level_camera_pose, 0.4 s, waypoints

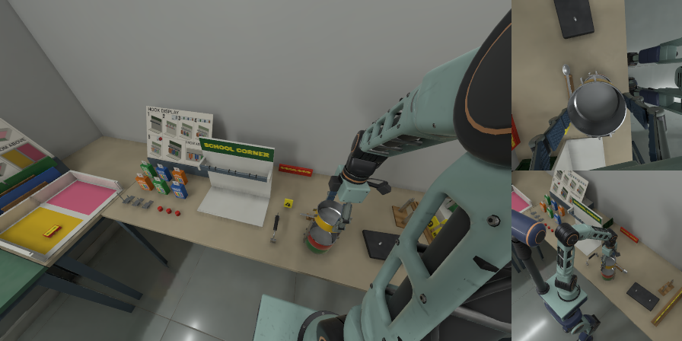R 268 512 327, 0 100 0, -11 0 -99, 105. Base. Camera 739, 0 69 73, 100 0 0
R567628332500600500489500401105 B500500500

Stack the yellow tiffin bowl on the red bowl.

R567636331500600500489500401093
